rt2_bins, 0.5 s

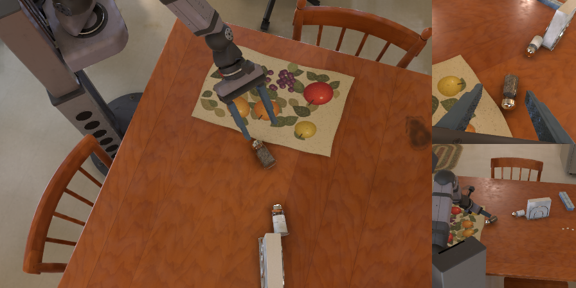R 368 -500 94, 7 -73 -68, -100 -10 0, 77. Camera 115 -861 1166, 11 33 -94, 90 -44 -5

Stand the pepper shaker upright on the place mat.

0 120 124 122 125 127 123 103
